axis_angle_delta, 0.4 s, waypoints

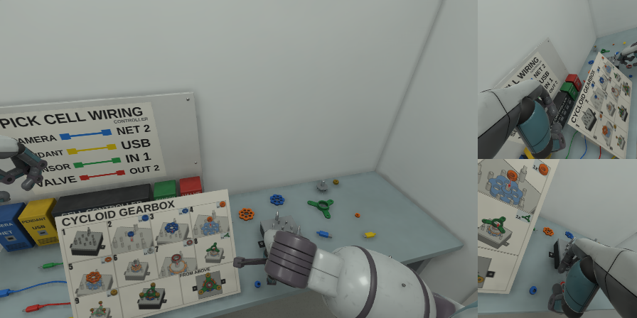R 438 -283 930, 1 0 -100, 84 -55 0, 14, tips 24 34 133, 26 82 135, 9 54 93. L 643 217 1228, 0 0 -100, -65 76 0, 8, tips 24 -38 133, 26 -79 136, 9 -54 93. Base. Camera 130 -38 1552, 75 -35 -56, -42 -91 0

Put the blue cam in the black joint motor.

right position: -0.7 0.5 -1.3; rotation: 0.63 0.68 0.38 0.1; gripper: 1.5; thumb: 0.0 0.0 0.0; index: 0.0 0.0 0.0; middle: 0.0 0.0 0.0
left position: 0.0 0.0 0.0; rotation: 0.86 -0.01 0.51 0.5; thumb: 0.0 0.0 0.0; index: 0.0 0.0 0.0; middle: 0.0 -0.1 0.0
base: 0.0 0.0 0.0
